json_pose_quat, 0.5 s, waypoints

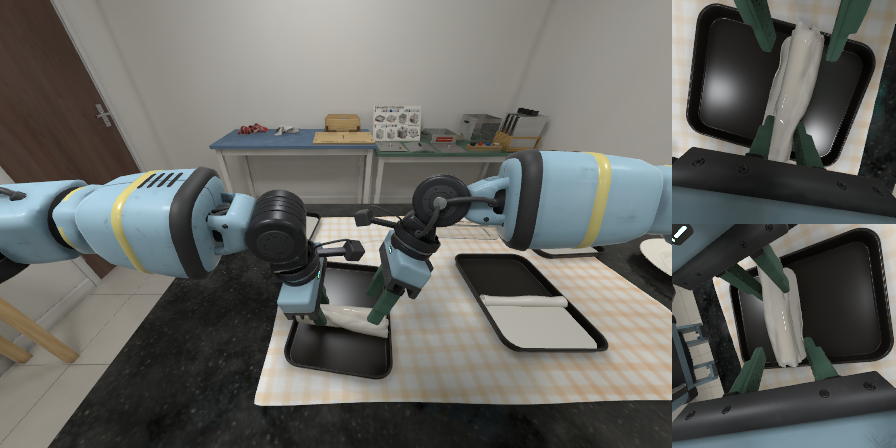R 454 -67 65, -16 38 -91, 97 -9 -21, 54. L 457 28 40, 9 -22 -97, -99 9 -11, 28. Base. Head 0 35. Camera 210 0 406, 82 0 -57, 0 -100 0
{"right": {"position": [0.454, -0.067, 0.065], "rotation": [0.198, -0.735, -0.645, -0.065], "gripper": 0.054}, "left": {"position": [0.457, 0.028, 0.040], "rotation": [0.040, 0.664, -0.739, 0.110], "gripper": 0.028}, "base": [0.000, 0.000, 0.000], "head": [0.002, 0.612]}

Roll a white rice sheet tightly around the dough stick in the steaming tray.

{"right": {"position": [0.446, -0.067, 0.064], "rotation": [0.075, -0.717, -0.670, -0.178]}, "left": {"position": [0.459, 0.027, 0.039], "rotation": [0.163, 0.673, -0.721, -0.022], "gripper": 0.024}}
